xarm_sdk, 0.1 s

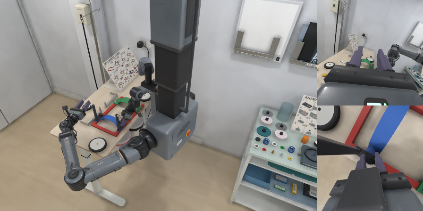R 465 -27 937, 33 37 -87, 75 -66 0, 29. L 550 184 1241, 29 -95 13, -95 -27 16, 43. Base. Camera -538 811 2228, 46 -60 -66, -79 -61 -1
right.set_servo_cartesian([464.8, -26.9, 936.5, 179.9, -30.0, 48.5])
right.set_gripper_position(260)
left.set_servo_cartesian([550.0, 184.2, 1241.3, 50.9, -77.9, 55.5])
left.set_gripper_position(392)
base.move(0.0, 0.0, 0.0)

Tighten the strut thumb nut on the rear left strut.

right.set_servo_cartesian([465.4, -27.5, 937.5, 179.9, -30.0, 46.5])
right.set_gripper_position(396)
left.set_servo_cartesian([550.2, 183.9, 1241.2, 51.1, -77.9, 55.4])
